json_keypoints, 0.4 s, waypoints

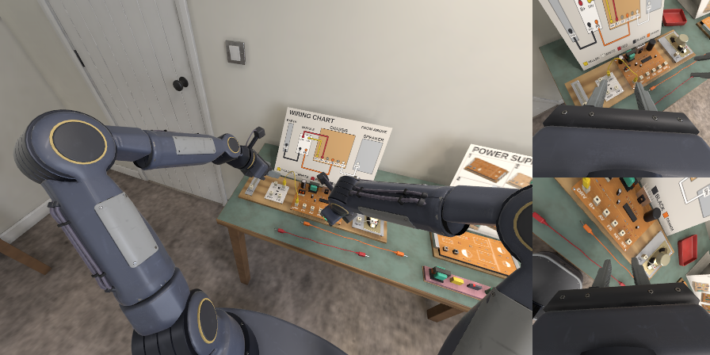R 510 -38 146, 44 -4 -90, 73 -56 38, 36. L 555 205 217, 58 -41 -71, -58 -82 0, 50. Base. Camera 48 30 735, 65 25 -72, 36 -93 0
{"right": {"points": [457.9, -32.6, 253.5, 489.6, -22.0, 134.9, 530.6, -53.4, 156.3]}, "left": {"points": [485.7, 253.6, 301.8, 534.8, 176.3, 216.6, 575.1, 233.5, 216.7]}, "base": [0.0, 0.0, 0.000]}

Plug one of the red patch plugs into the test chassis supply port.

{"right": {"points": [460.6, -73.6, 223.1, 464.0, -98.9, 102.6, 515.0, -113.9, 120.2]}, "left": {"points": [485.8, 253.4, 301.7, 534.9, 176.3, 216.5, 575.1, 233.4, 216.6]}, "base": [0.0, 0.2, 0.000]}
